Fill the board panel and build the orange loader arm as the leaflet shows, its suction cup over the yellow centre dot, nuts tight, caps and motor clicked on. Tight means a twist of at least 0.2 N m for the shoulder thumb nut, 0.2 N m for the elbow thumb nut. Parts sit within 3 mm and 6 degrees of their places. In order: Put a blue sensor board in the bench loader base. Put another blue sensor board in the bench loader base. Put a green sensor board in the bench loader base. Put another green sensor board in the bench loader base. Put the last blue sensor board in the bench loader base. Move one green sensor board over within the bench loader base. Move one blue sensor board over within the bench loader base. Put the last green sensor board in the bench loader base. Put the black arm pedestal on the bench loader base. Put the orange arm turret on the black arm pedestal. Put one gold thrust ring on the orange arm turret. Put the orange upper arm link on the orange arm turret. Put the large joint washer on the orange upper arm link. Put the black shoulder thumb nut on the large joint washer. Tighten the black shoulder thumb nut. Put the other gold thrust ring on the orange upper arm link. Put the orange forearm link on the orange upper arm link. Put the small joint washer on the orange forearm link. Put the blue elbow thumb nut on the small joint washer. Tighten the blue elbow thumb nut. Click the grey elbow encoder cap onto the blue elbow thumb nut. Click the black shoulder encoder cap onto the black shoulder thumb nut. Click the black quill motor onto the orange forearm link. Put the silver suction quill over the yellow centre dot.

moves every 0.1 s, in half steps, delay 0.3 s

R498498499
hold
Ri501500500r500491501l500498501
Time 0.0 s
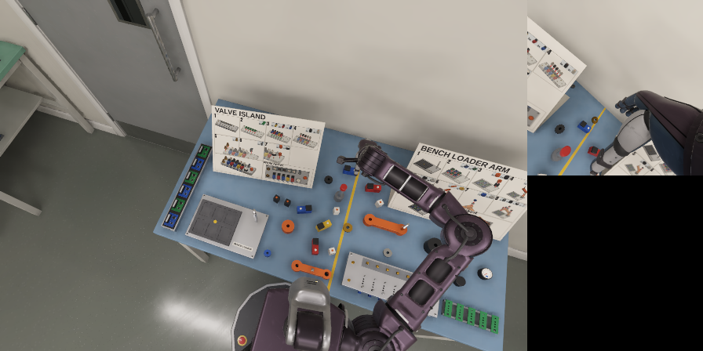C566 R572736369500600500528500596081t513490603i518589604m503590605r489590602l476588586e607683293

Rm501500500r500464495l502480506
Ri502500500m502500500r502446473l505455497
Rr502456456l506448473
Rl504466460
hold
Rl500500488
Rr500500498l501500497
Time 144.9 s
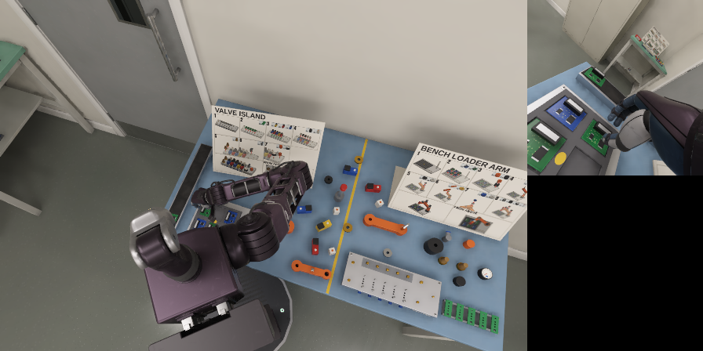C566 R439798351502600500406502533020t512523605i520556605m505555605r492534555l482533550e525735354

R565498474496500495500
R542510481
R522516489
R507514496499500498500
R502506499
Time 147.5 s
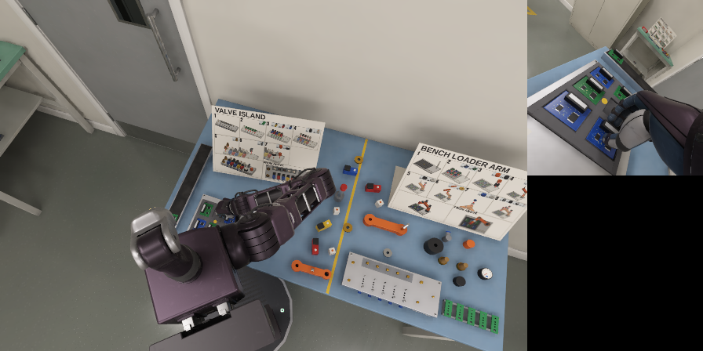C566 R458808345506600498406507533016t512526605i520554605m505553605r492534555l482533550e538733346

R500502500i499494500m500500499
Rt501507498i499498499m500498499l500500499
Rt501514496i499498498m500497498r500500498l500500498
Rt502517494i499497497m500494497
Rt502515495i499495498r500500497l501500498
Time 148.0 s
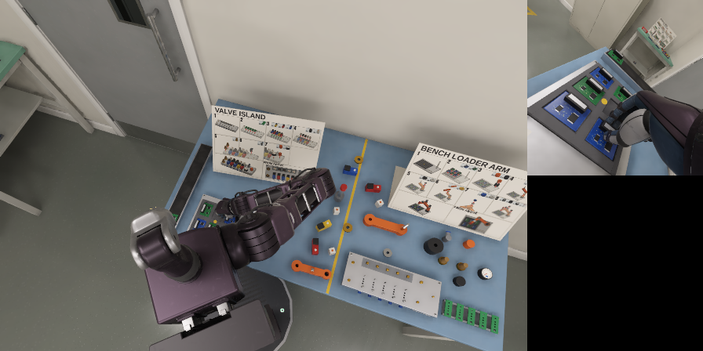C566 R458808345506600498406507533010t512527606i520548606m505549606r492534555l482533550e538733346

Rt501513495l501500498
Rm499493497r500500498
Rr500500498l500500498
hold
R498490499r500500498l500500498
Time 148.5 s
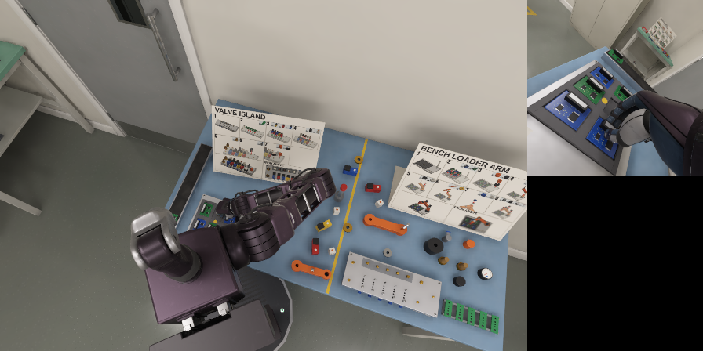C566 R459808345506600498406507533007t513530605i520550605m506550605r492534552l483533547e538733346

R496472499
R483460505r499500498l500501498
R458460515
R445476517
R445500517i499494498r500501499l500501499
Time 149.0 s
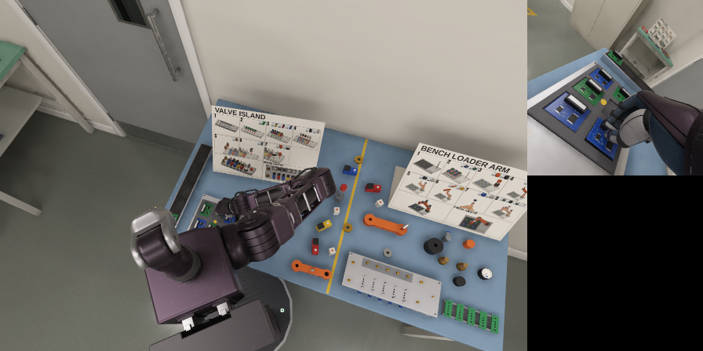C566 R458806345506600497406507533008t512530604i520550605m505550605r492533550l483533545e538732346

R460518512
R479524506e475514508
R492518500
Rt501512496r500501499
R499502498500502500500
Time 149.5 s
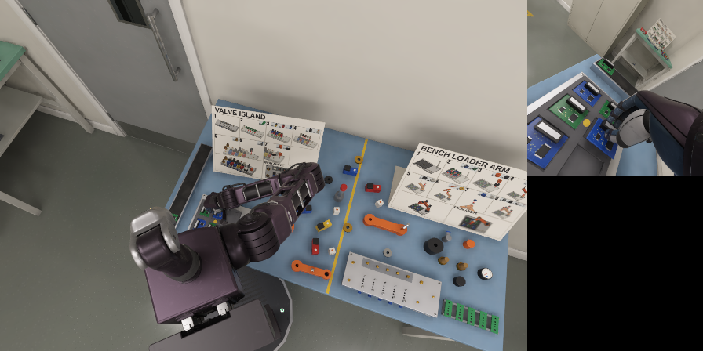C566 R447803349507600497406507533007t512530604i520550605m505550605r492534548l482534543e529735352

hold
hold
R498498499
hold
hold
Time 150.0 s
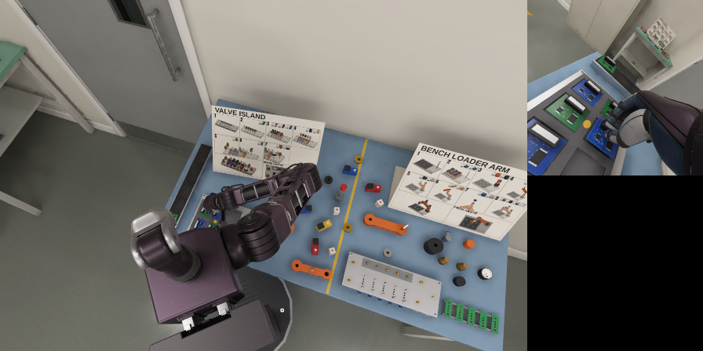C566 R447805349507600497406507534007t512530604i520550605m505550605r492535547l482535543e528736351

hold
R496506499
R493512498
R495514497
R498514499
R502510499
R504506499
R507504502
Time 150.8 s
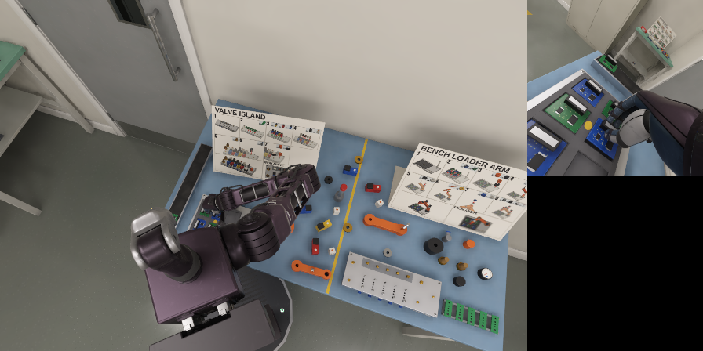C566 R446807349507600497406507534007t512530604i520550605m505550605r492535547l482535543e527737351

R509502503
hold
R504502501
R498502499
R490502495
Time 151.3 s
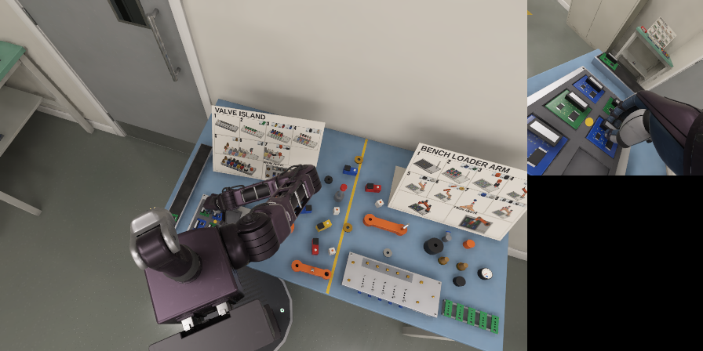C566 R447808349506600497406507534008t513531604i521551606m505551605r492535547l482535543e528737351

R489502497
R492502500
hold
hold
R496500501t501510497i499497499m500496498r500501500
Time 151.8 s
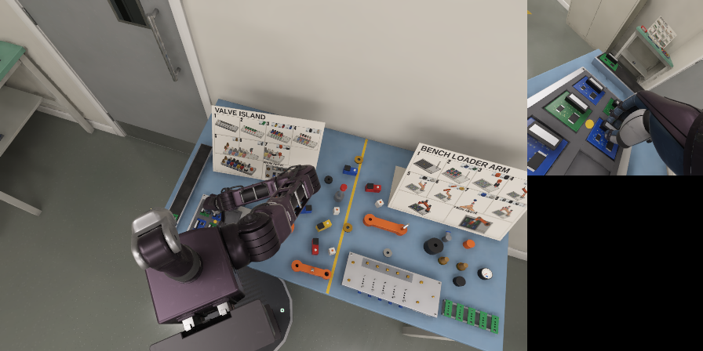C566 R446808349507600497406507534007t512529605i520549605m505549605r492535547l482535543e527738351

Rt500503499i500499499m500499499
Rt500499500i500501500m500501500r500499500
Rt500497500i500503500m500503500r500499500
Rt500496499i500505500m500505500
Rt500495499i500507500m500505500r500500503l500500502
Ri500507501r500499503l500499503
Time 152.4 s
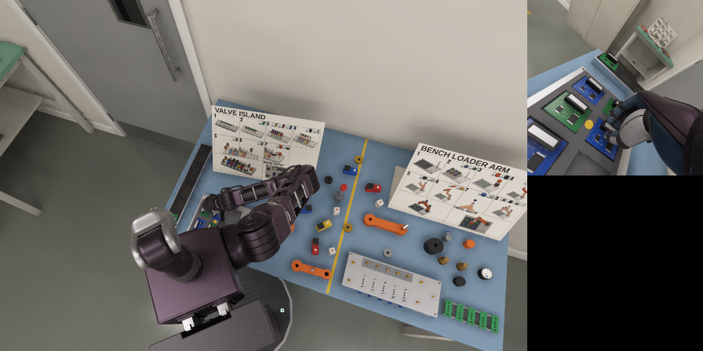C566 R446808349507600497406507534010t512527605i520549605m505550605r492535547l482535543e527738351

Rt501499501i500506501r500499506l500499505
Rt501500501
R498490499l500499503
R498470499i500501500r500500502l501499502
R482452495500498500500i500498500r500500502
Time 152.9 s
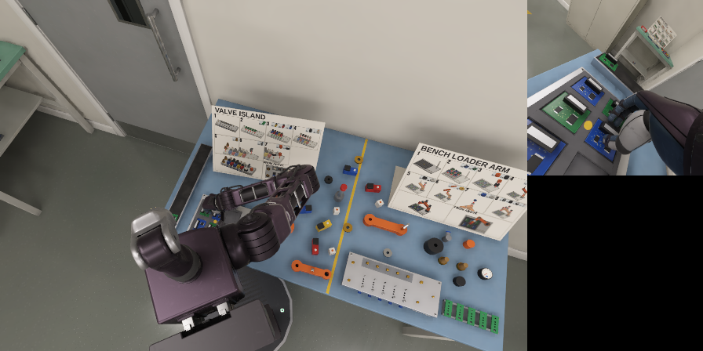C566 R446808349506600497406507534021t512522605i520556605m505555605r492534552l482533547e527738351

R453446491500496500500i500497500
R427452487500494500500e438500531
R409460484500492500500
R403470484499492498500
R401474484502492499500
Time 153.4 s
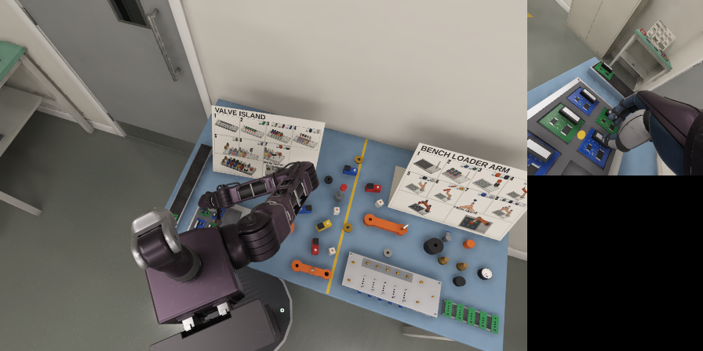C566 R440799348506600497406507533021t513522605i520557605m505555605r492533555l483532550e521736355

R403480484502492499500
R405484483500492500500
R414490484500492500500e413500503
R427496487501494502500e429498501
R447506491501496502500
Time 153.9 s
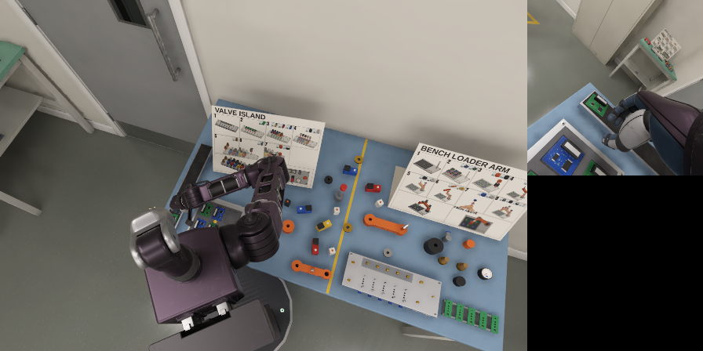C566 R415792344507600498404508526021t513522605i520556605m505555605r492533555l483532550e496739359

R469514493
R486514496500498500500
hold
hold
R499500498
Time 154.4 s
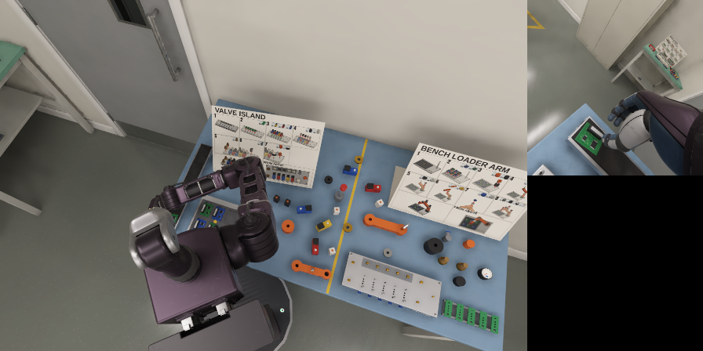C566 R401793342507600498403507522021t513522605i520556605m505555605r492533555l483532550e485740358

hold
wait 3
R498518499
R498536499500502500500
R497548497
R499548496
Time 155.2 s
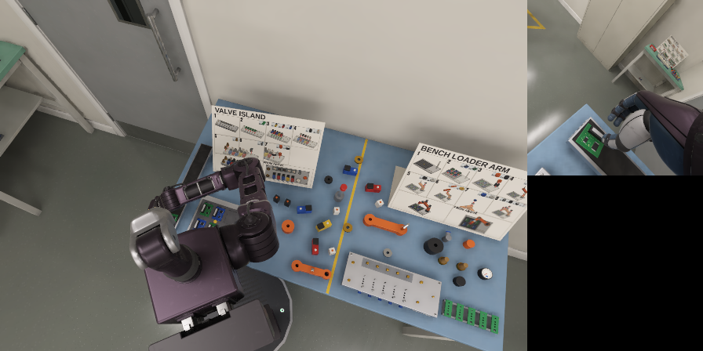C566 R401795342507600498403507521021t513522605i520556605m505555605r492533555l483532550e484740358

R499540498
R500528500
R499514498
hold
R499500498
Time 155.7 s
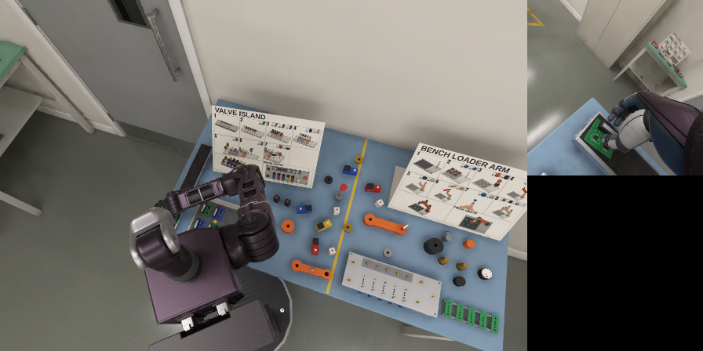C566 R401805342507600498403507522021t513522605i520556605m505555605r492533555l483532550e484745354

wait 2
Rt500507500i500495500m500496501
hold
Rt500507500i500494500m500495500
Rt500506500i500494500m500494500
Rt500502500i500496500m500494500
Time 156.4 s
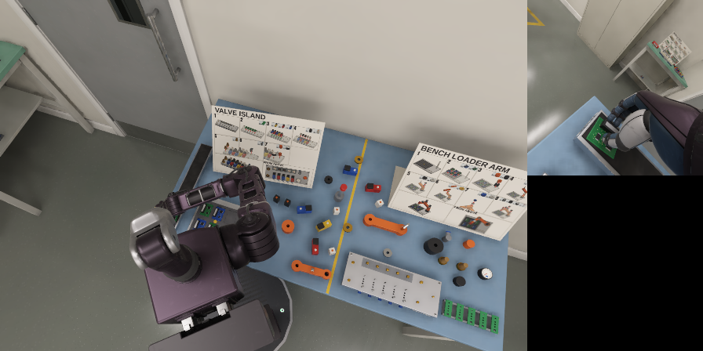C566 R401806341507600498403507522016t513525605i520554606m505554606r492533555l483532550e484745354

Rt500506498i499498499m500498499
Rt501511496i499497498m500497497r500501499l500501499
Rt502516494i499495498m499496497r500500497l500500498
Rt501514495i499494498m499494497
Rt501512496l500500498
